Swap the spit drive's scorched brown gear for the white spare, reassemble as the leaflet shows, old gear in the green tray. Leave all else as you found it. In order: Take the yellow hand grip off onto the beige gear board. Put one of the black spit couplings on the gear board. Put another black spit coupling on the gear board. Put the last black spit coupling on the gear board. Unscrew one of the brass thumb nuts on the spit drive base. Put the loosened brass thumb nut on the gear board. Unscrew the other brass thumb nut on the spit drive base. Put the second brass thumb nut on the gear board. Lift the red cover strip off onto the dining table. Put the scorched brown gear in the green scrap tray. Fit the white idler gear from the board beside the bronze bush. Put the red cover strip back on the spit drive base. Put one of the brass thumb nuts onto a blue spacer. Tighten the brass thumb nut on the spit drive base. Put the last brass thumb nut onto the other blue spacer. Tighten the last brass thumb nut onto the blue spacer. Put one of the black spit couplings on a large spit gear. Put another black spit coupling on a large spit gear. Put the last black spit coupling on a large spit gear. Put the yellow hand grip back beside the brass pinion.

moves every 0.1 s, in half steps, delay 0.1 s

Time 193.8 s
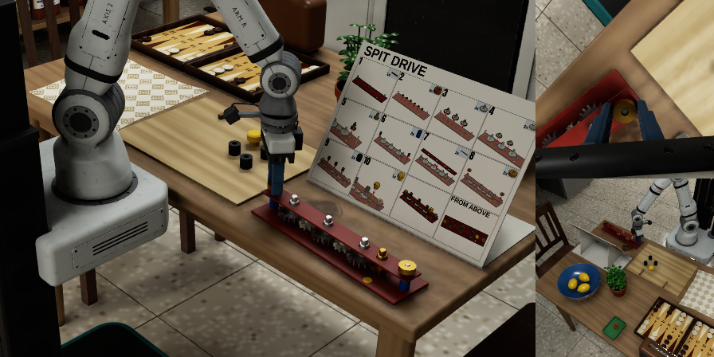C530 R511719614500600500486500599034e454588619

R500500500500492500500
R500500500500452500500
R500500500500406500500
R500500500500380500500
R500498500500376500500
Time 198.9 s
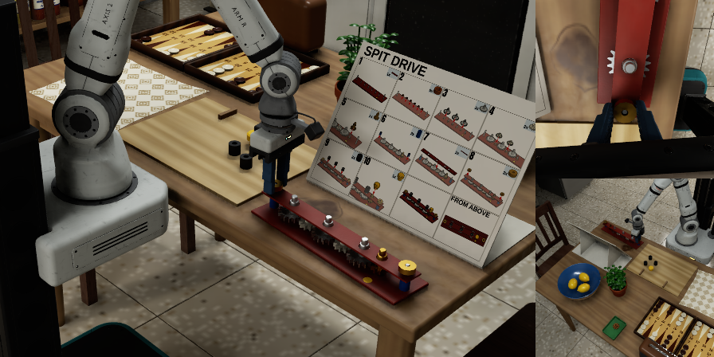C530 R511719614500600500430500429029e454588619

R499500502500626500500
R499500502500624500500
R499500502500624500500
R499500502500624500500
R501500503500626500500
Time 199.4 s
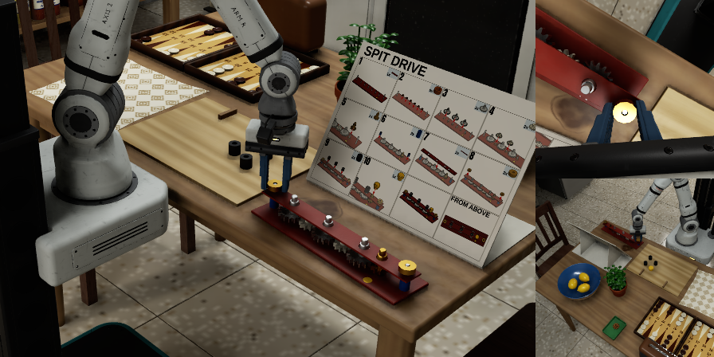C530 R511719614500600500405500531029e454588619

R501500503498626499500
R501500503498626499500
R502500501500616500500
R502500501500576500500
hold
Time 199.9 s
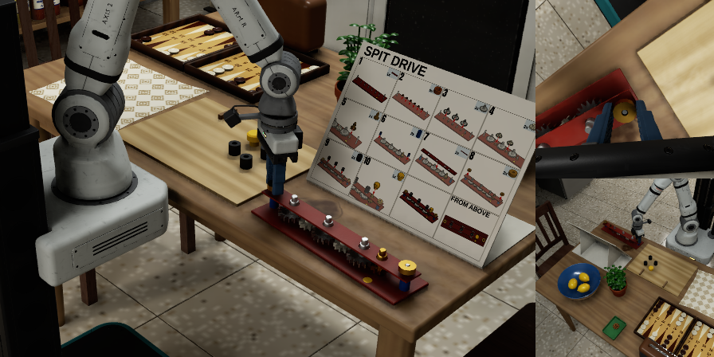C530 R511719614500600500484500599029e454588619

R502500501500506500500
hold
hold
R502500501498498499514
R502500501498498499506
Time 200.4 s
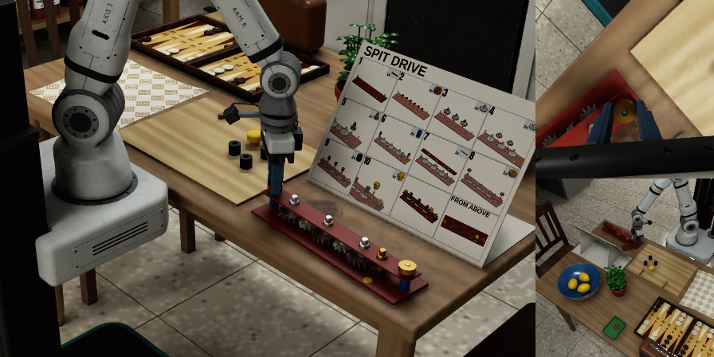C530 R511719614500600500487500599029e454588619

hold
R500500500500500500500
R500500500500492500500
R500500500502450501500
R500500500502406501500
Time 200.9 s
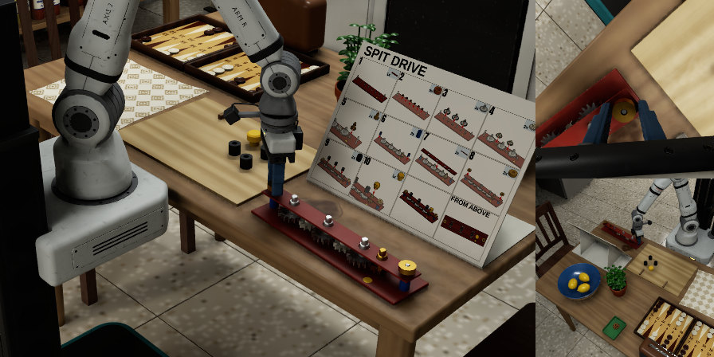C530 R511719615500600500474500596035e455588619

R498498499500382500500
R500498500500376500500
R500500500502374501500
R500500500502374501500
R500500500502374501500
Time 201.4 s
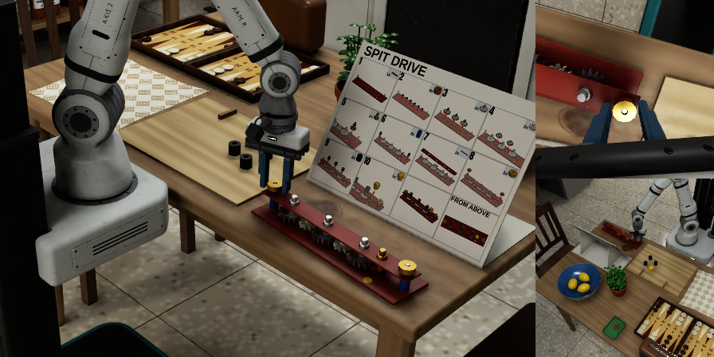C530 R511719615500600500405500533035e454588619

R500500500500376500500
R500500500500376500500
R500500500502374501500
R500500500502374501500
R501500498502376501500
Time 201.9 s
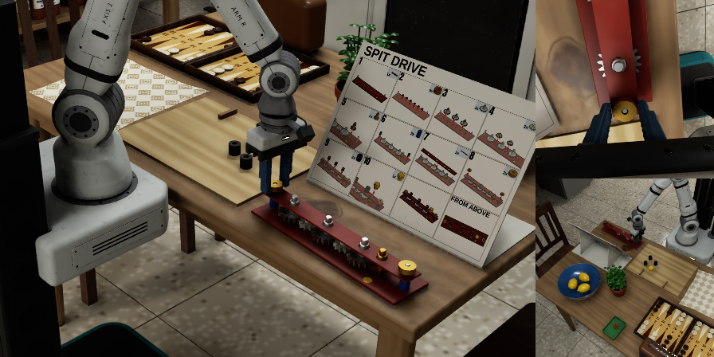C530 R511719615500600500429500430035e454588619

R500500500500376500500
R500498500500376500500
R500500500500374500500
R500500500500374500500
R500500500500374500500
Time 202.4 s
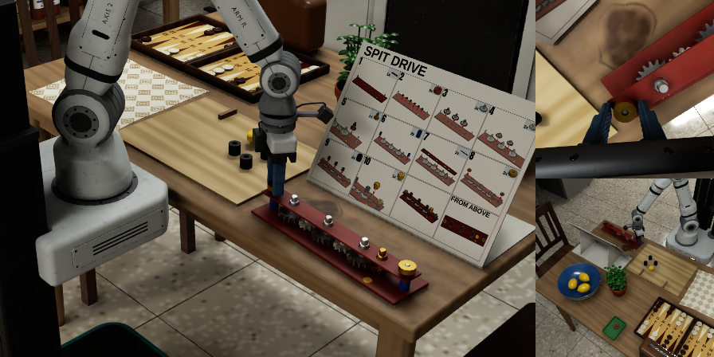C530 R511719614500600500541500409035e454588619

R500500500499376502500
R500500500499376502500
R500500500502376501500
R500498500502374501500
R498498499502374501500
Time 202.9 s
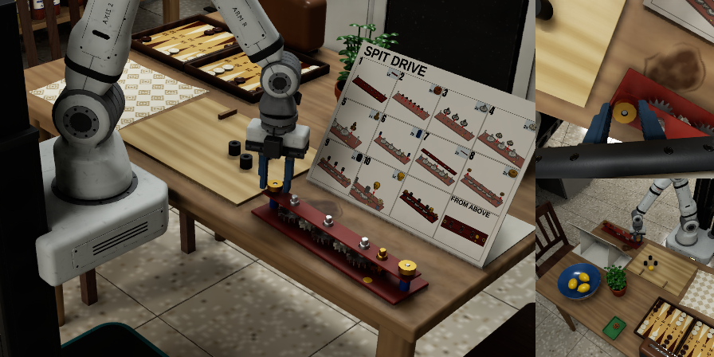C530 R511719614500600500600500496035e454588619

R500500500500374500500
R500500500500376500500
R500500500500376500500
R500500500502384501484
R500500500502424501500
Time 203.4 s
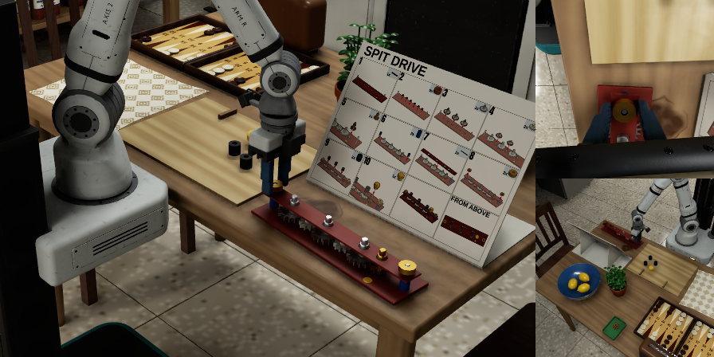C530 R511719615500600500558500581035e454588620

R500500500500468500500
hold
hold
hold
R500500500500510500500
R500500500500550500500
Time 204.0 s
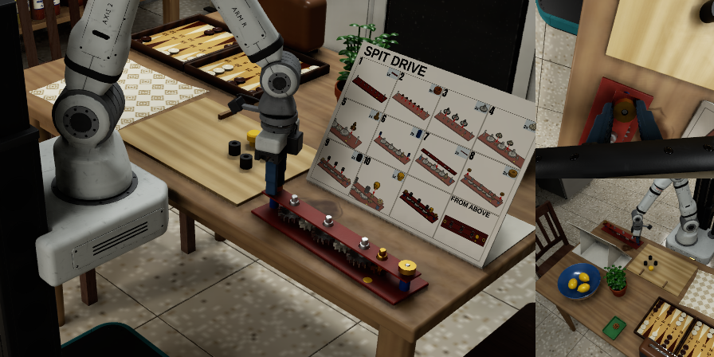C530 R511719614500600500537500593029e454588619

R500500500500594500500
R500500500500620500500
R500500500498624499500
R500500500498626499500
R500500500498626499500
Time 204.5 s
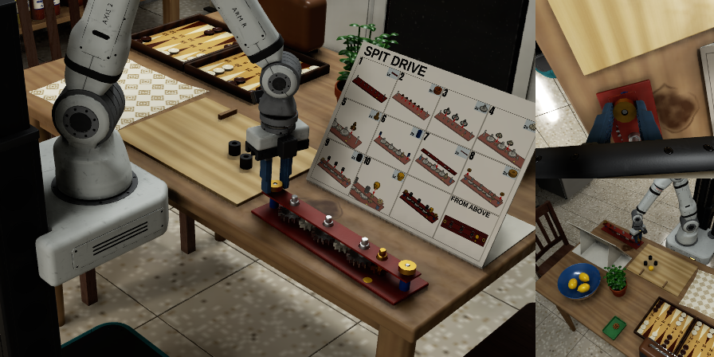C530 R511719614500600500591500540029e454588619

R500500500498626499500
R500500500498624499500
R500500500498624499500
R500500500498624499500
R500500500498626499500
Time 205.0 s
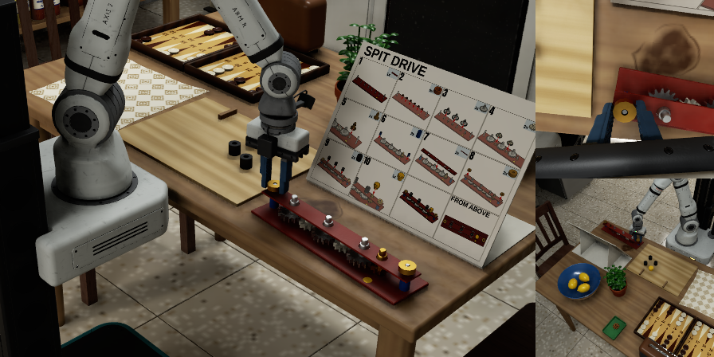C530 R511719614500600500570500428029e455588619

R500500500498626499500
R500500500498626499500
R500500500498624499500
R500500500498624499500
R500500500498626499500
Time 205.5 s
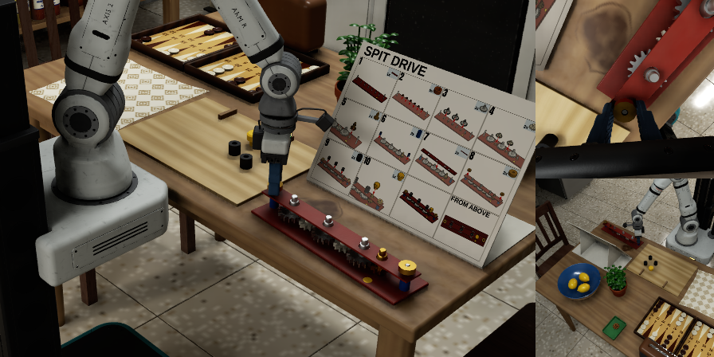C530 R511719614500600501477501403029e455588619

R500500500497626501500
R500500500497626501500
R500500500497624501500
R500500500498624499500
R500500500498626499500
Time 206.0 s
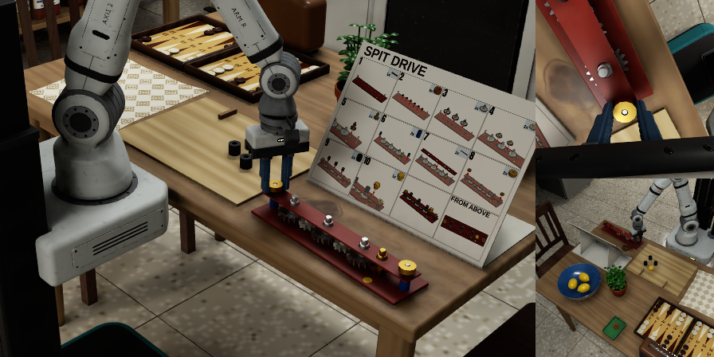C530 R511719614500600500401500487029e454588619

R500500500500626500500
R500500500500624500500
R500500500498624499500
R500500500498626499500
R500500500498618499500
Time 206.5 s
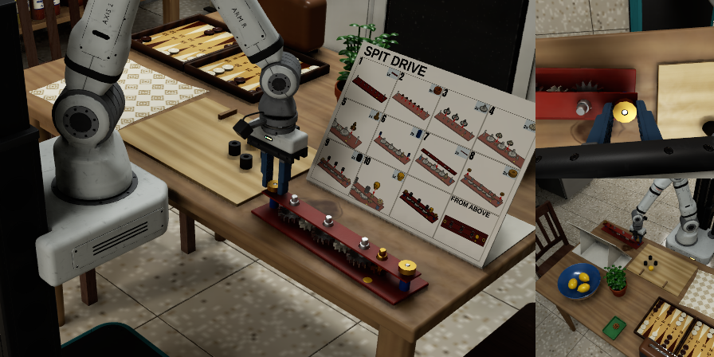C530 R511719614500600500435500576029e455588619

R500500500498576499500
R500500500498530499500
hold
hold
R500500500500500500515
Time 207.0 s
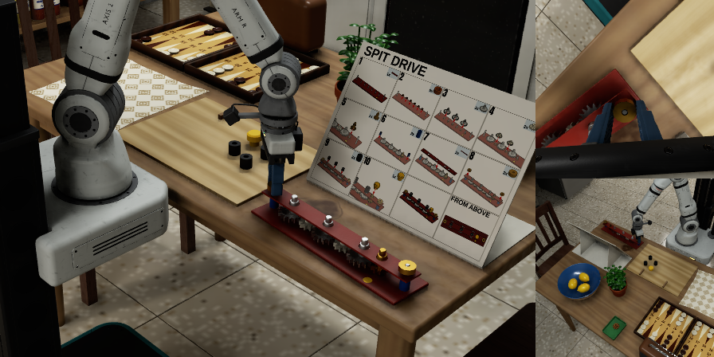C530 R511719614500600500486500599029e455588619

R500500500500500500506
hold
hold
hold
hold
R500500500498492499500
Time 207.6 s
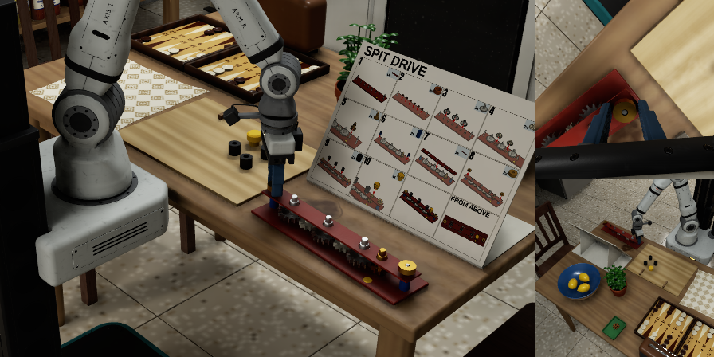C530 R511719614500600500486500599035e455588619

R500500500500452500500
R500500500500406500500
R500500500500380500500
R500498500500376500500
R500498500501376503500
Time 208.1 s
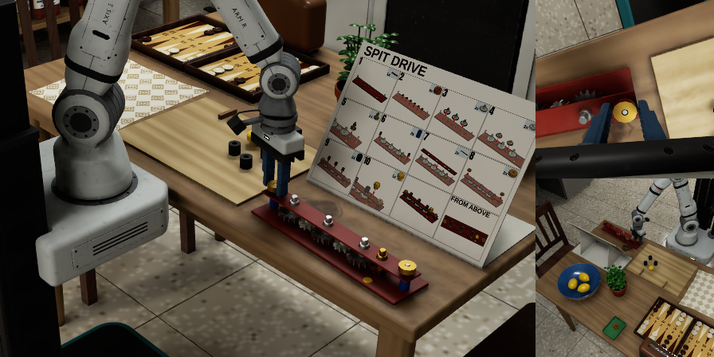C530 R511719615500600500429500570035e454588619

R500500500501374503500
R500500500502374501500
R500500500502376501500
R500500500500376500500
R500500500500374500500
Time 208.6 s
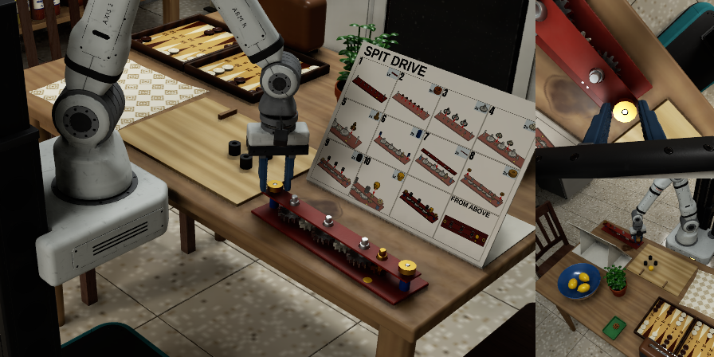C530 R511719614500600500402500478035e455588619

R500500500502374501500
R498500499502376501500
R500500500502376501500
R500498500500374500500
R500500500500374500500
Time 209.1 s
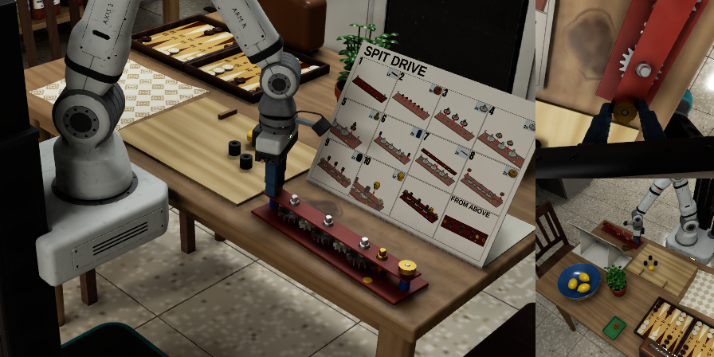C530 R511719615500600500487500401035e455588619

R500500500500376500500
R500500500502376501500
R500500500502374501500
R500500500500374500500
R500500500500376500500
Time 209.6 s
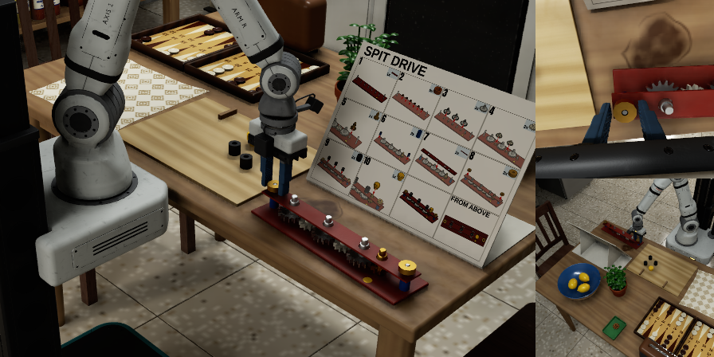C530 R511719615500600500576500435035e455588619

R500498500500376500500
R500500500500376500500
R500500500500374500500
R500500500502374501500
R500500500502374501500
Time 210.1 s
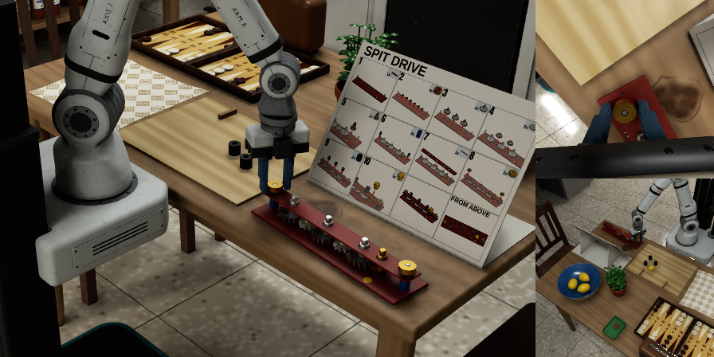C530 R511719615500600500587500549035e455588619

R500500500500384500483
R500500500500424500500
hold
hold
R500498500500508500500
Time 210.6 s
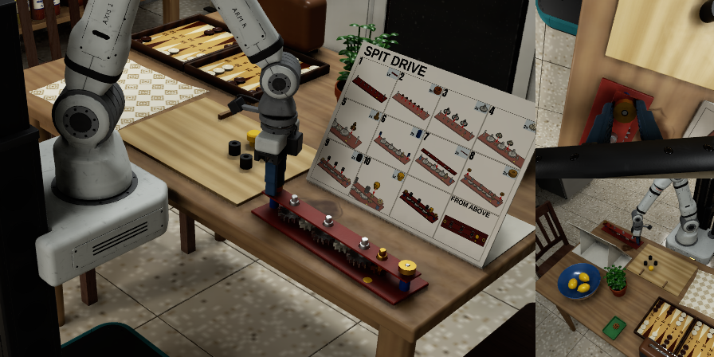C530 R511719614500600500538500593029e455588619

R500498500500550500500
R500500500500594500500
R500500500498620499500
R500500500498624499500
R500500500498626499500
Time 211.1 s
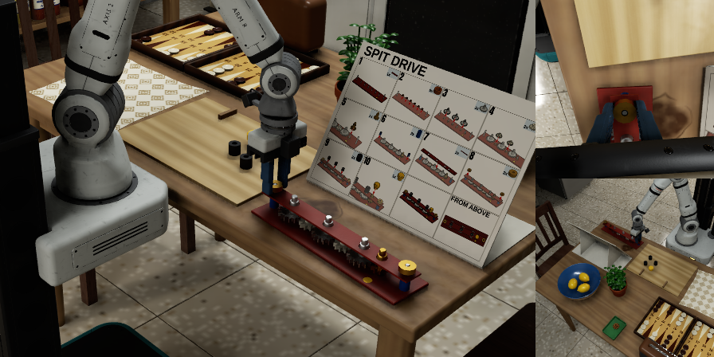C530 R511719615500600500580500559029e455588619

R500500500498626499500
R500500500498624499500
R500500500498624499500
R500500500498626499500
R500500500498626499500
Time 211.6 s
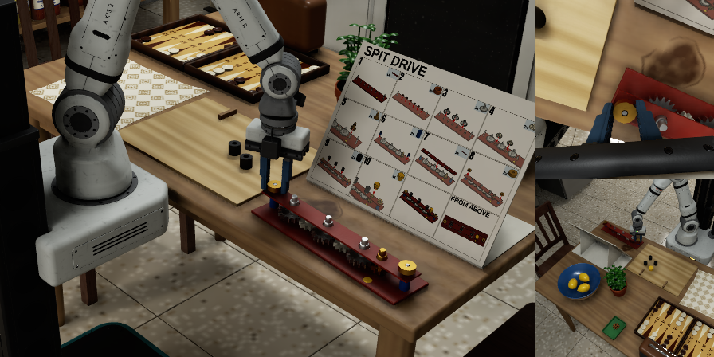C530 R511719615500600500589500455029e455588619

R500500500498624499500
R500500500498624499500
R500500500498626499500
R500500500498626499500
R500500500498626499500
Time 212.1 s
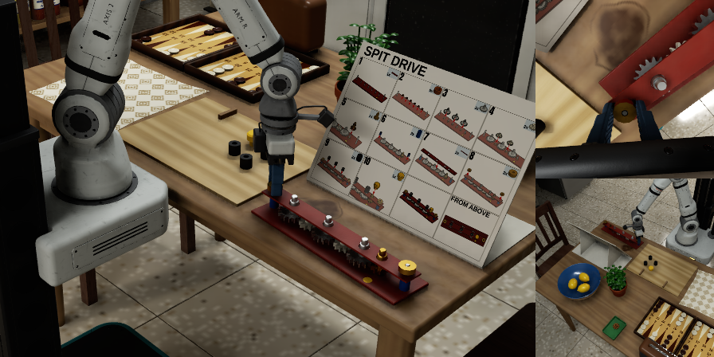C530 R511719614500600501488501401029e455588619

R499500502498624499500
R499500502497624501500
R499500502497626501500
R499500502500626500500
R499500502500624500500
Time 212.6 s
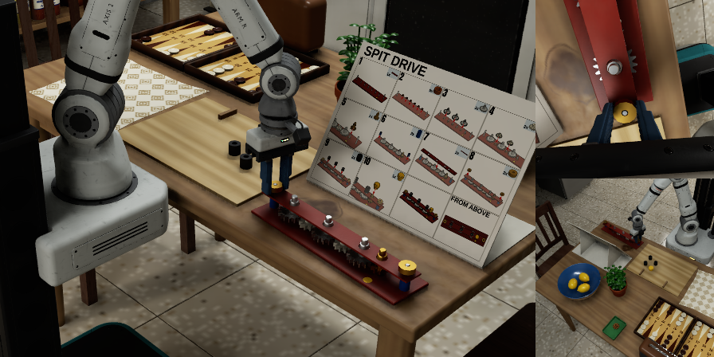C530 R511719614500600500406500466029e455588619

R499500502500624500500
R499500502500626500500
R499500502498626499500
R499500502498626499500
R501500503498624499500
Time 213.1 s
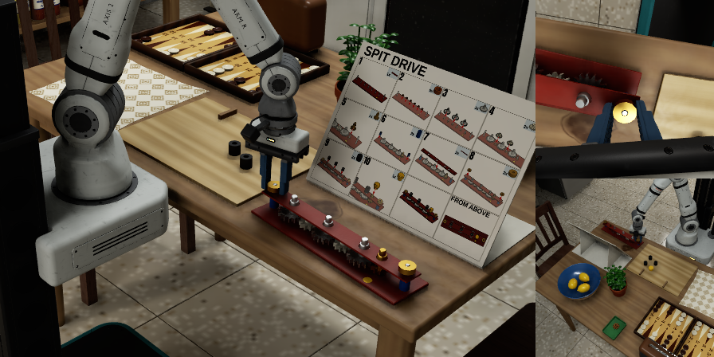C530 R511719614500600500428500569029e455588619

R502500501498616499500
R502500501498576499500
R502500501498532499500
hold
hold
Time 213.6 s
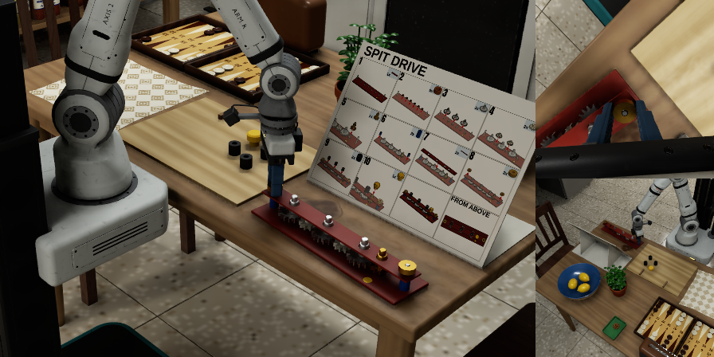C530 R511719614500600500487500599029e455588619

R502498501500498500515
R502498501500498500506
hold
hold
R500500500498492499500
R498500499500454500500
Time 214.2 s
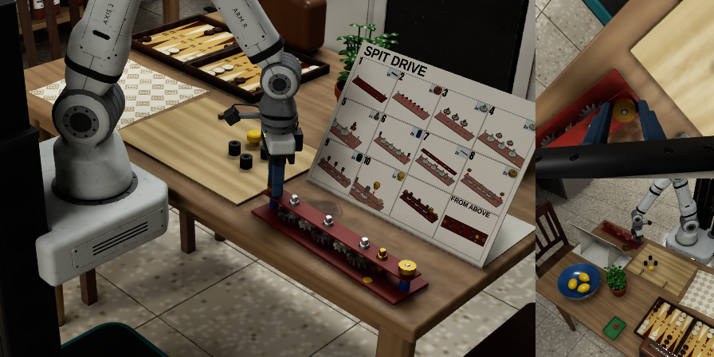C530 R511719615500600500486500599035e455588619

R498500499500414500500
R500500500502390501500
R500500500500386500500
R500500500500386500500
R500500500502386501500
